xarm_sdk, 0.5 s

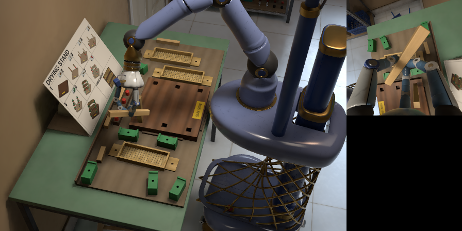R 456 334 237, -9 54 -84, 78 -49 -40, 13, tips 0 -21 147, 6 9 142, -6 9 142. Base. Camera -87 1312 1420, 24 -63 -74, -93 -36 0
arm.set_servo_cartesian([456.2, 333.6, 237.2, -154.6, -22.1, 47.9])
arm.set_gripper_position(78)
arm.move_thumb(0.0, -21.4, 146.5)
arm.move_index(6.5, 9.1, 142.3)
arm.move_middle(-6.2, 9.1, 142.3)
base.move(0.0, 0.0, 0.0)

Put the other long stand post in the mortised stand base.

arm.set_servo_cartesian([476.4, 215.3, 224.1, -146.8, -39.3, 55.2])
arm.set_gripper_position(0)
arm.move_thumb(0.0, -4.0, 138.6)
arm.move_index(-0.5, -1.9, 136.3)
arm.move_middle(0.8, -1.8, 136.3)
base.move(0.0, -0.1, 0.0)
